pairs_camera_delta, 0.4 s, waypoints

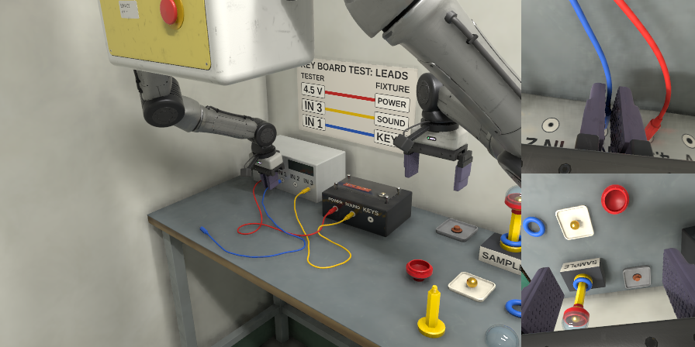R 350 4 970, 7 92 39, -69 -24 68, 94. L 31 29 1484, 19 85 49, -69 -24 68, 10. Camera 655, -7 -92 -39

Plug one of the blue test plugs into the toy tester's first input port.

R: position x=+0 y=+0 z=+0 | L: position x=+3 y=-2 z=+3 rotation rx=+0.1 ry=+0.1 rz=+0.0 grip=-10
